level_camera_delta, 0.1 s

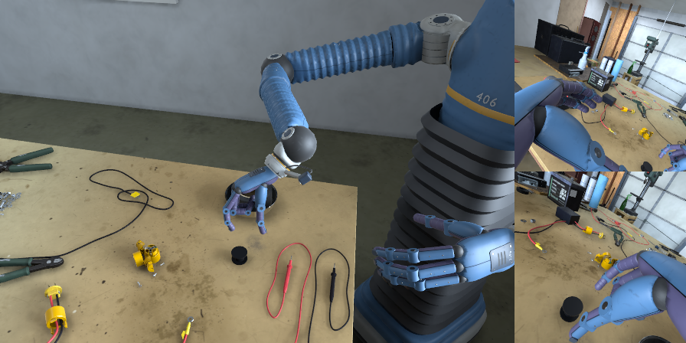R -27 664 657, -14 92 -37, -97 -19 -12, 41, tips 15 0 145, 15 77 141, 7 34 79, -9 32 69. L 233 455 429, -70 40 60, 68 12 72, 116, tips 15 27 139, 23 -111 142, 6 -111 142, -11 -111 137. Camera 749, 0 60 80, 100 0 0

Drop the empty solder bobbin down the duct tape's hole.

R502505486498498500510t500494496i500509501m500500502r500500502 L500500500500500500500
